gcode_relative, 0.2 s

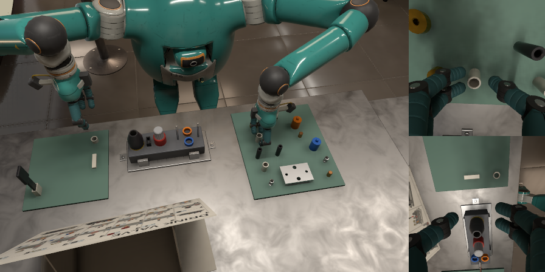R 446 -292 206, 0 1 -100, -100 1 0, 48, tips 0 -33 146, 12 32 146, -12 32 147. L 463 176 32, 0 0 -100, 100 1 0, 29, tips 0 24 145, 12 -22 147, -12 -22 147. Base. Camera 979 -81 821, -56 9 -82, 16 99 1

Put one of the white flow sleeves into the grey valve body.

T1 G91 G1 X0.0 Y0.0 Z0.0 A0.0 B0.0 C0.0 S48.2
T2 G91 G1 X0.0 Y0.0 Z0.0 A0.0 B0.0 C0.0 S19.7
T2 M100 (thumb) 0.0 -4.9 0.5
T2 M100 (index) 0.0 4.7 0.4
T2 M100 (middle) 0.0 4.7 0.4
